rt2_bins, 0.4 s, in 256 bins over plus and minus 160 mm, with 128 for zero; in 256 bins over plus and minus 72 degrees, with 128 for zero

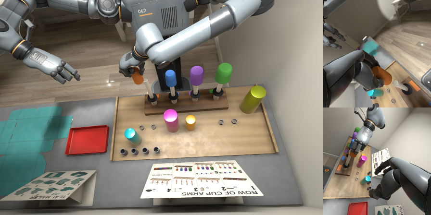R 438 -356 474, 0 1 -100, 49 87 1, 31, tips 17 14 124, 26 79 125, 6 44 75, -13 41 66. L 382 -131 372, 1 -1 -100, 18 98 -1, 34, tips 17 -21 123, 26 -72 125, 6 -71 124, -14 -43 56. Base. Camera 848 23 948, -44 -9 -89, 9 99 -14

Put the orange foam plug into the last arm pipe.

0 128 128 128 128 128 128 173 128 128 128 128 128 128 128 128 128 128 128 128 120 143 124 127 128 128 204 128 128 128 128 128 128 128 128 128 128 128 128 128 128 128
